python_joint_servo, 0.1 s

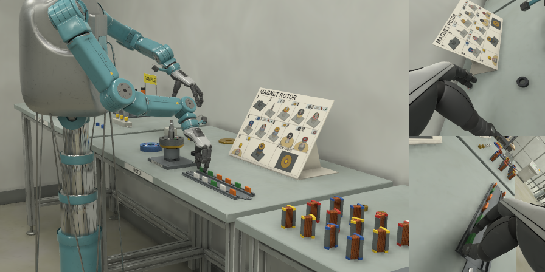R joints 30 8 -49 66 -10 -89 103, 471 -178 28, 0 0 -100, 49 -87 0, 13, tips 16 26 125, 15 65 126, 6 43 74. L joints 50 64 -75 123 35 -54 50, 409 230 193, 0 0 -100, -94 34 0, 96, tips 15 12 123, 22 -105 124, 4 -106 126. Torso joints 495. Base. Camera 430 -2204 551, 2 98 -20, 100 -2 1
right.servo_j([0.524, 0.134, -0.861, 1.154, -0.172, -1.557, 1.802])
right.gripper.move(0.013)
right.move_thumb(0.016, 0.026, 0.125)
right.move_index(0.015, 0.065, 0.126)
right.move_middle(0.006, 0.043, 0.074)
left.servo_j([0.865, 1.114, -1.304, 2.142, 0.603, -0.940, 0.879])
left.gripper.move(0.096)
left.move_thumb(0.015, 0.012, 0.123)
left.move_index(0.022, -0.105, 0.124)
left.move_middle(0.004, -0.106, 0.126)
torso.move(0.495)
base.move(0.000, 0.000, 0.000)

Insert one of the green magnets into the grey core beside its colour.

right.gripper.move(0.000)
right.move_thumb(0.015, 0.030, 0.123)
right.move_index(0.016, 0.060, 0.125)
left.move_middle(0.004, -0.105, 0.126)
